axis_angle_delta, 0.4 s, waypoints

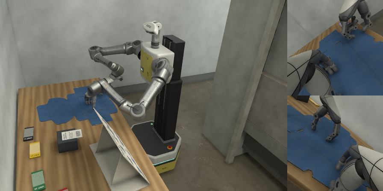R 452 -58 17, 7 0 -100, 100 4 7, 17, tips 16 29 121, 17 77 123, 7 47 80, -11 43 71. L 590 67 19, 0 0 -100, -13 99 -1, 60, tips 12 -13 134, 24 -89 135, 7 -90 135, -11 -90 131. Base. Camera 902 1604 1009, -38 -78 -50, -91 41 5

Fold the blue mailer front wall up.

right position: 0.2 0.1 0.6; gripper: 2.1; thumb: -0.1 -0.3 0.1; index: 0.0 0.0 0.0; middle: 0.0 0.0 0.0; ring: 0.0 0.0 0.0
left position: -0.1 0.1 -0.5; rotation: 0.59 0.73 -0.35 0.6; gripper: 6.1; thumb: 0.0 0.1 0.0; index: 0.0 0.0 0.0; middle: 0.1 0.1 0.1; ring: 0.0 0.0 0.0
base: 0.0 0.0 0.0
